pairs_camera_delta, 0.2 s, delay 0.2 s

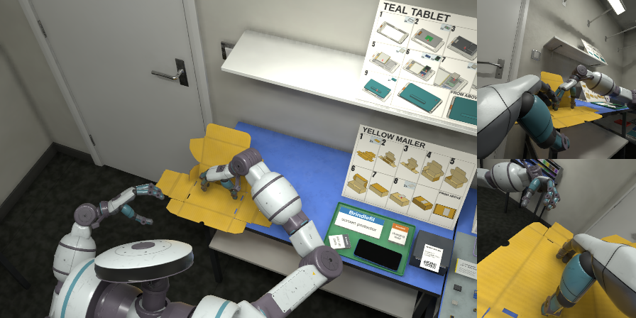R -75 127 2016, 4 60 80, -92 -28 26, 106, tips 21 -6 153, 30 121 154, 6 120 154. L -322 188 1943, 88 37 29, -41 91 7, 86, tips 21 -5 153, 30 -110 155, 6 -111 155. Base. Camera 2487, -6 -61 -79

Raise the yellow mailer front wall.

R: position x=+1 y=+5 z=+7 rotation rx=-0.5 ry=+0.4 rz=-0.2 thumb thumb_x=+0 thumb_y=+2 thumb_z=+0 index index_x=+0 index_y=-1 index_z=+0 middle middle_x=-1 middle_y=+4 middle_z=+1 | L: position x=+20 y=+38 z=+6 rotation rx=+15.3 ry=-0.5 rz=+1.5 index index_x=+0 index_y=+0 index_z=+0 middle middle_x=+0 middle_y=+0 middle_z=+0 | base forward=+0 left=+0 turn_left=+0.0
